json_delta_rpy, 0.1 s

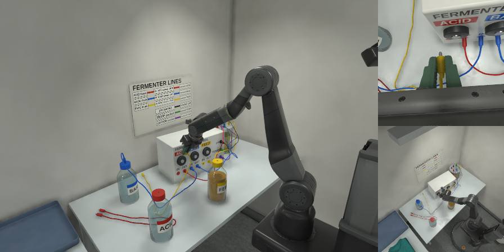R 630 65 996, 51 7 -86, -9 -99 -13, 12. Base. Camera -205 795 1537, 70 -64 -33, -68 -73 -3

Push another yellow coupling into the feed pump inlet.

{"arm": {"position": {"x": -4.6, "y": -20.5, "z": -4.6}, "rotation": {"roll": 1.3, "pitch": -0.6, "yaw": -0.2}, "grip": 0.00}}
